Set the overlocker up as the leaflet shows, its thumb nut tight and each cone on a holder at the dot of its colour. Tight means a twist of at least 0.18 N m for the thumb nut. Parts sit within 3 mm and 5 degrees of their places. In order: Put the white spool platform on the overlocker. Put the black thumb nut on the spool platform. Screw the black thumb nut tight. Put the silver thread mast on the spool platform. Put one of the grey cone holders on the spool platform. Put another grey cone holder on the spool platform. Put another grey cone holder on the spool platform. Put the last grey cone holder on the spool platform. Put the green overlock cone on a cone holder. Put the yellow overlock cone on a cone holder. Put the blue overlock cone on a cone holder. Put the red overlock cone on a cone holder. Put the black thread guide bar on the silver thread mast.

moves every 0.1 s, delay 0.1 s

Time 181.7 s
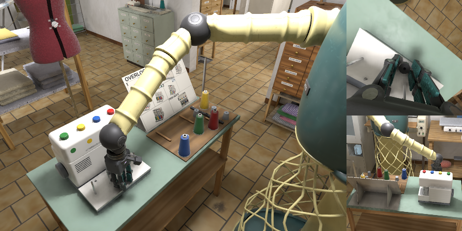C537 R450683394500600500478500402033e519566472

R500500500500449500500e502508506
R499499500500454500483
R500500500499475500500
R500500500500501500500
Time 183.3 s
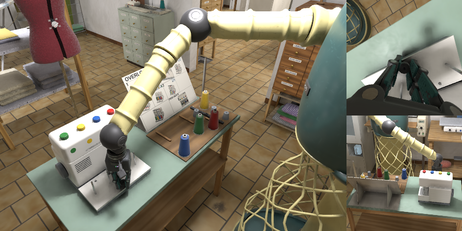C537 R450683394500600500400500504023e519561469

R500501500500551499500e499490490
R500501500500551499500e499492491
R500501500500553499500e499493491
R500501500501553499500
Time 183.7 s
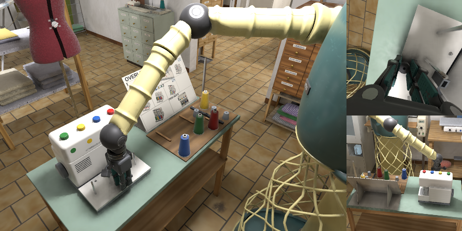C537 R450684394500600499440501580023e518555464

R500501500501553499500e500490488
R500501500500554500500
R500501500500554500500e500488486
R500500500500554500500e500489487
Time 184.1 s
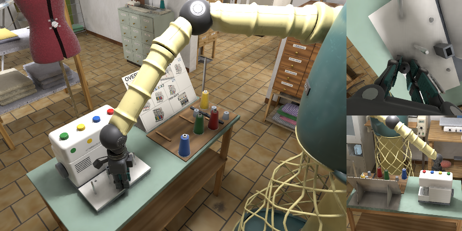C537 R450684394500600499515501599022e518550459

R500500500500554500500
R500500500500554499500
R500501500500555499500e501489481
R500501500501555500500
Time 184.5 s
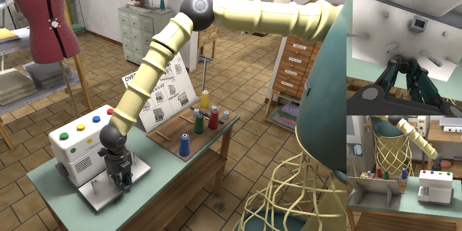C537 R450684394500600499583500556022e518545452

R500501500501554500500e502489479
R500500500501554500500
R500500500501543499500
R500500500501522499500
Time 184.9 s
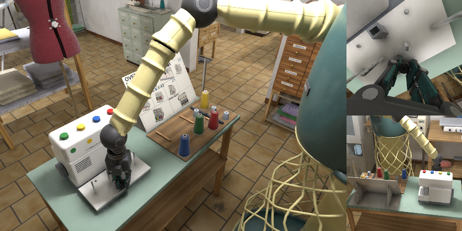C537 R450684394500600499599500485022e519540443

hold
hold
R500500500500497500514e499503506
R500500500500491500510e498507515
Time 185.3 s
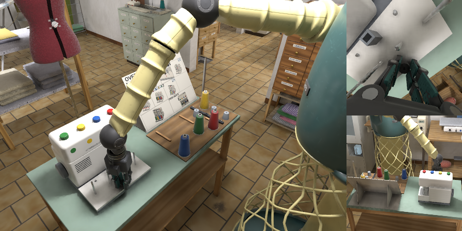C537 R450684394500600500598500481023e519540443

R500500500500473500500e497512522
R500500500500456500500
R500499500500448500500e498513522
R500499500500446500500
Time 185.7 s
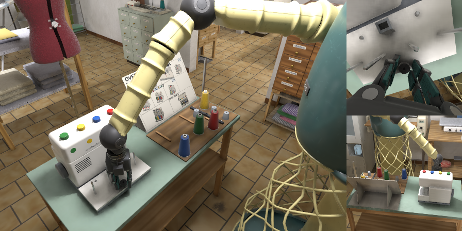C537 R450683394500600500593500537033e518545452

R500501500500446500500e499514518
R500501500500446500500
R500501500500446500500e500514517
R501500499500445500500
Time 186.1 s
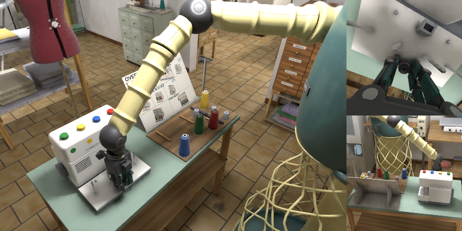C537 R450684394500600500537500593033e518551459

R501500500500446500500e500513514
R500500499499446500500
R500500500499446500500e500513512
R501501500500447500500
